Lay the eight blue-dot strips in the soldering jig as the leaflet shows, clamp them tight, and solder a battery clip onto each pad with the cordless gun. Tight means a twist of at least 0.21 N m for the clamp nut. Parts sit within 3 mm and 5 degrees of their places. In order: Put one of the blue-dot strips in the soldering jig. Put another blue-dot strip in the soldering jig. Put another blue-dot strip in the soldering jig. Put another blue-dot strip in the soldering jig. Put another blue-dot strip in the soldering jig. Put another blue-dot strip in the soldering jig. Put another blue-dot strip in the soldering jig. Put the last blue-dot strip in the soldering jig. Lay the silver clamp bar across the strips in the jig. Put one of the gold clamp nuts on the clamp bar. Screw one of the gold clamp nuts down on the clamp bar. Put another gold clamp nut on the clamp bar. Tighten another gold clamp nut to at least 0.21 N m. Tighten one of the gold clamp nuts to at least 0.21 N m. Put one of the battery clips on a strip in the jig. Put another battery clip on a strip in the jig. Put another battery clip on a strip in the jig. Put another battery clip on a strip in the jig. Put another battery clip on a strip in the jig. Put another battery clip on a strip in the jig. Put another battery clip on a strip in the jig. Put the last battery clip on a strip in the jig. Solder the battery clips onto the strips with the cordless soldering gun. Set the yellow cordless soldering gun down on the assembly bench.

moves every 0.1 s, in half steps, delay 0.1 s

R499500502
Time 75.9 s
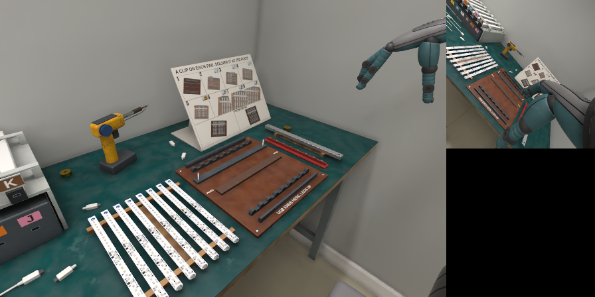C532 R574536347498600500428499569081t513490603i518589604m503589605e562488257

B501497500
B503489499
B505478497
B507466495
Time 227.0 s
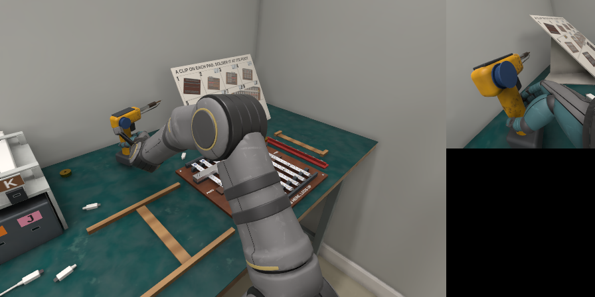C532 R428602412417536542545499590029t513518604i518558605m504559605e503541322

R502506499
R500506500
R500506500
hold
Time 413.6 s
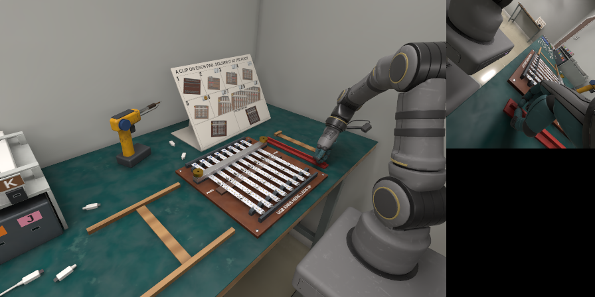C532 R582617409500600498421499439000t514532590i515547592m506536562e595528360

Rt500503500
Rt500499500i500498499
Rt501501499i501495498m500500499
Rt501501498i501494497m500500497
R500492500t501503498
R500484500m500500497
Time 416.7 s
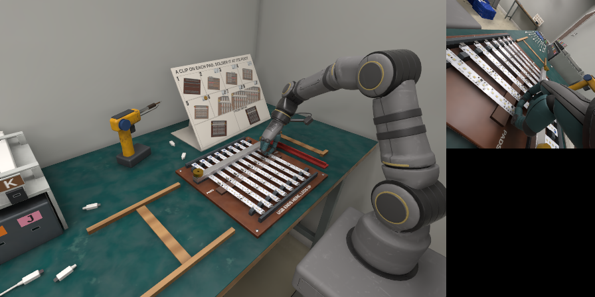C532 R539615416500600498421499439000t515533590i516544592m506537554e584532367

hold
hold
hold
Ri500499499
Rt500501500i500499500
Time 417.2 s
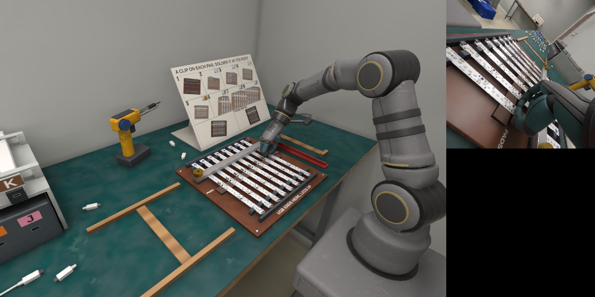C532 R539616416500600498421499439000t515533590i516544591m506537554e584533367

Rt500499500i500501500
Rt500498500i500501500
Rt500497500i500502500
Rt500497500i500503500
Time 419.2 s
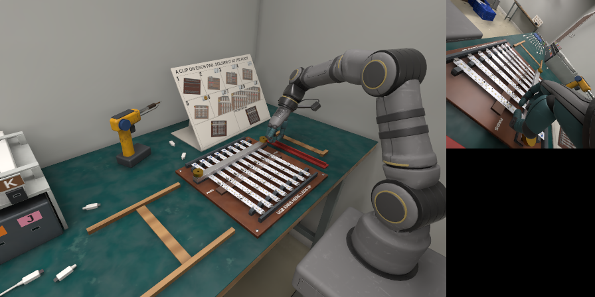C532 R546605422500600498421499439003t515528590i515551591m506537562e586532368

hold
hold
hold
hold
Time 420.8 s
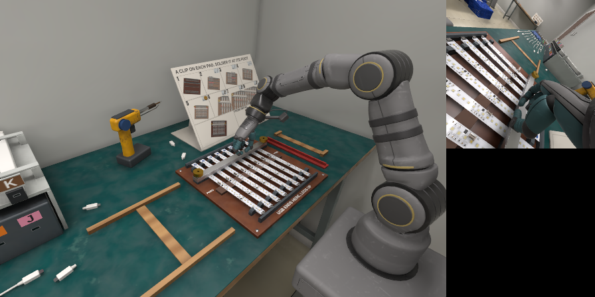C532 R515609407500600498421499439003t515528590i515551591m506537562e578532364

hold
hold
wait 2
R505500515
R509500531
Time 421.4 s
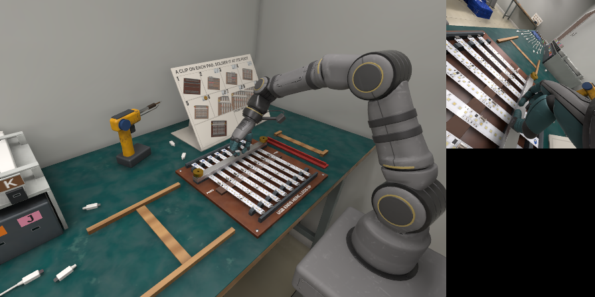C532 R514609406500600498421499439003t515528590i515551591m506537562e578532364

R510500541e489514518
R509500539
R505500525
hold
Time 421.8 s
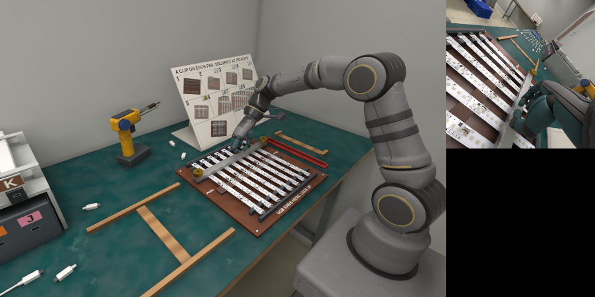C532 R515609411500600498421499439003t515528590i515551591m506537562e577535367

hold
hold
hold
R491498498500508500500
R481498493500516500500
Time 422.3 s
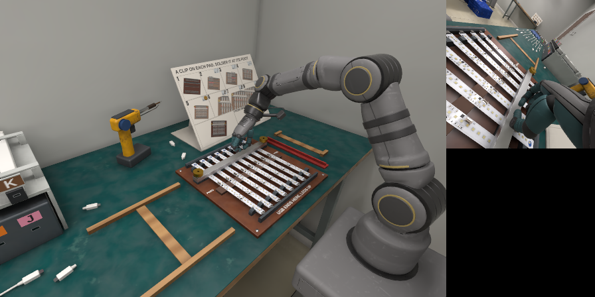C532 R516609413500600498421499439003t515528590i515551591m506537562e576535367

R464498486500526500500
R454498478500534500500
R445496475500540500500
R440496472500544500500
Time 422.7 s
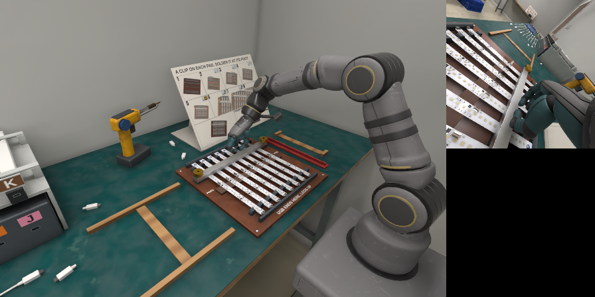C532 R511609411500600498414499450003t515528590i515551591m506537562e576533364

R440498472500542500500
R445498475501538502500
R456500480501532502500
R466498485501524502500
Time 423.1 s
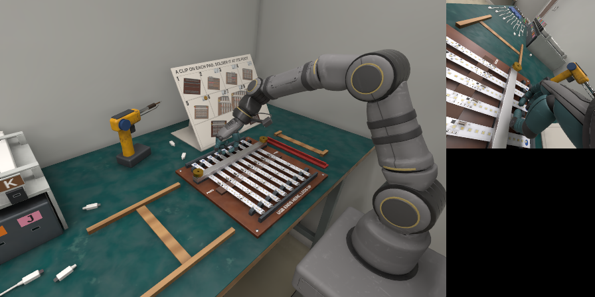C532 R502609407500600498405499470003t515528590i515551591m506537562e575531360

hold
hold
hold
hold
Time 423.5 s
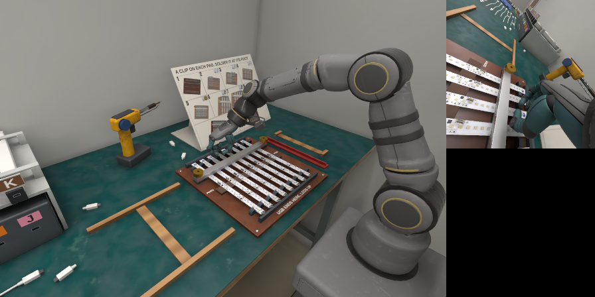C532 R499608406499600498403499478003t515528590i515551591m506537562e575531358

hold
R493500498500508500500
R486502496500516500500
R475502493500528500500
R468502491500536500500
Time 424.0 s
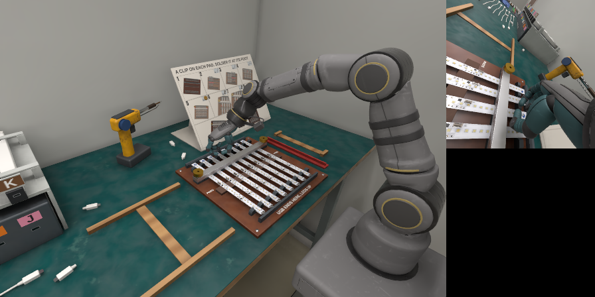C532 R498609405499600498402499482003t515528590i515551591m506537562e575531358

R464500490500542500500
R466500489500542500500
R470500490500536500500
R477500492501526502500
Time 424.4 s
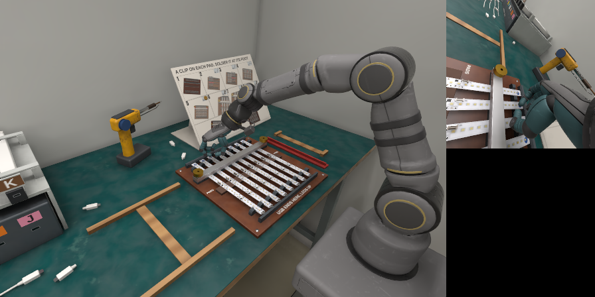C532 R493609404499600498400499503003t515528590i515551591m506537562e574530354

R484498496501516502500
hold
hold
hold
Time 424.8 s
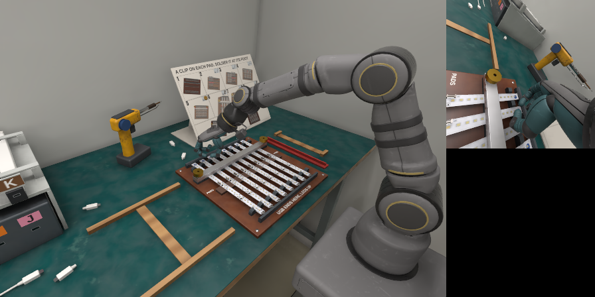C532 R491609404498600499401498512003t515528590i515551591m506537562e573530353

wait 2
R502492501e499492498
R502476501e499478498
R502458499e499460498
R500440500e501446498
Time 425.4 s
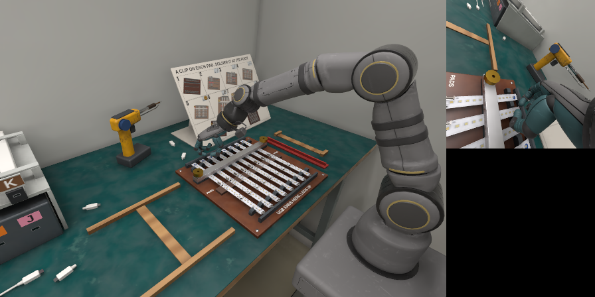C532 R491606404498600498401498512003t515528590i515551591m506537562e573527353

R500432500e501440498
R501430502e501440498
R501436502e500442500
R501440502e500442500
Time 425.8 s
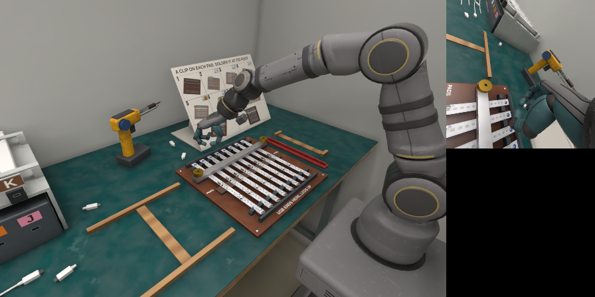C532 R491596404498600499401498513003t515528590i515551591m506537562e574518352

R501442502e500442500
R500444500e498442501
R500448500e499442502
R500458500e497448503
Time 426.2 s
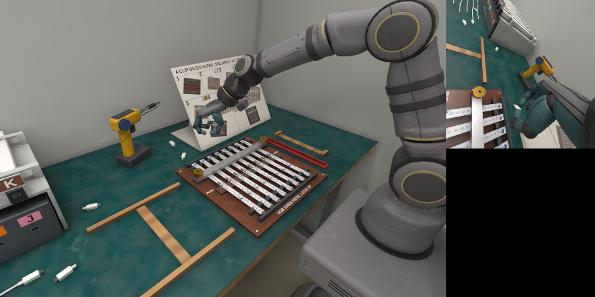C532 R491587404498600499401498512003t515528590i515551591m506537562e573509352

Re497464503
hold
hold
hold
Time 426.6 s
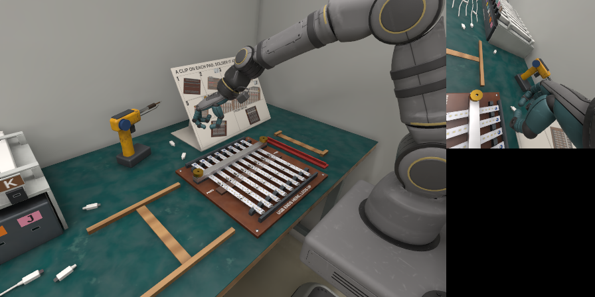C532 R491584404498600499401498513003t515528590i515551591m506537562e573505353

hold
B502505500
B507517500
B513533500
B518544501
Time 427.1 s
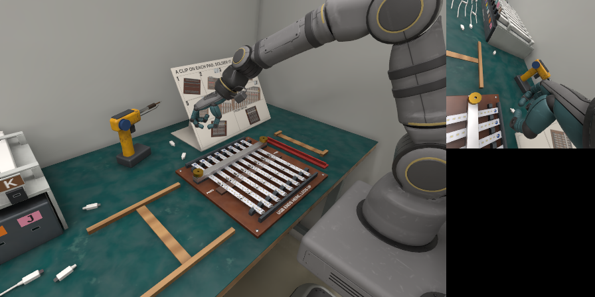C532 R485584402498600498401498513003t515528590i515551591m506537562e567505351

B519547501
B516540500
B511527500
hold
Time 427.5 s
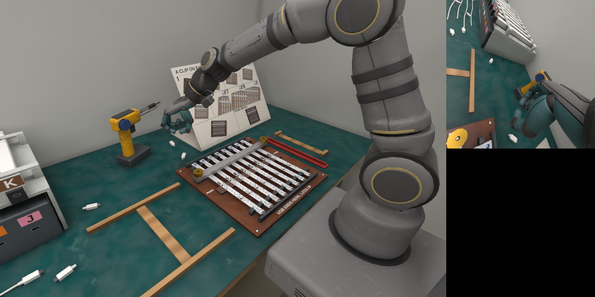C532 R468584395498600499401499512003t515528590i515551591m506537562e551505345

hold
hold
hold
hold
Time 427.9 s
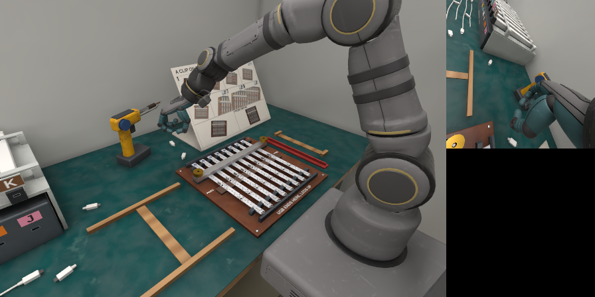C532 R468584395498600499401498512003t515528590i515551591m506537562e550505344

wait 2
Rt500499501i499501501
Rt500495506i499507507m499500507
Rt500482514i499521514m498508526
Rt500472514i502532512m498530540
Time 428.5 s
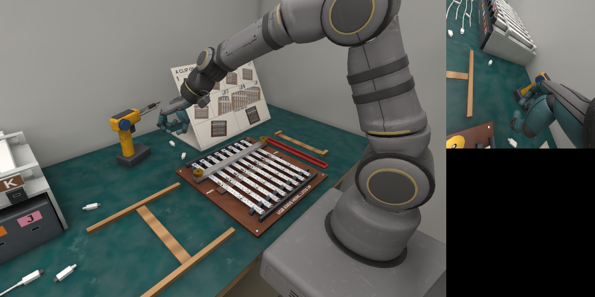C532 R468584395498600499401498512012t515523596i514558599m505537570e550505344

Rt499469508i503531505m498550535
Rt498476501m500540520
Ri502508499m500526504
Rm500512499
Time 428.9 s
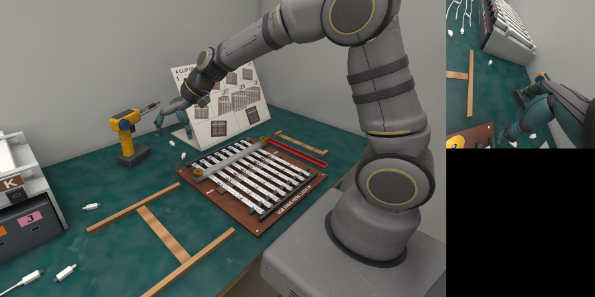C532 R468584395498600499401498512081t513492604i517589604m503582606e550505344

hold
hold
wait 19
R495500504501506502500t500501500i500501500m500499500
R487498506500512506500t499500500
